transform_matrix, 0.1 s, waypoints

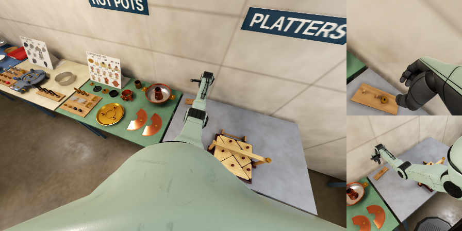R 834 -249 1008, 0 0 -100, 95 -31 0, 34, tips 20 29 149, 31 83 150, 8 83 150, -13 48 79. Base. Camera 99 -1 1744, 54 -1 -84, -1 -100 0
matrix: 0.313 0.950 -0.001 0.834 0.950 -0.313 -0.001 -0.249 -0.001 -0.001 -1.000 1.008; gripper: 0.034; thumb: 0.020 0.029 0.149; index: 0.031 0.083 0.150; middle: 0.008 0.083 0.150; ring: -0.013 0.048 0.079
base: 0.000 0.000 0.000

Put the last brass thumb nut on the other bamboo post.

matrix: 0.328 0.945 -0.001 0.834 0.945 -0.328 -0.001 -0.250 -0.002 0.000 -1.000 0.974; gripper: 0.035; thumb: 0.020 0.030 0.149; index: 0.030 0.083 0.150; middle: 0.008 0.084 0.150
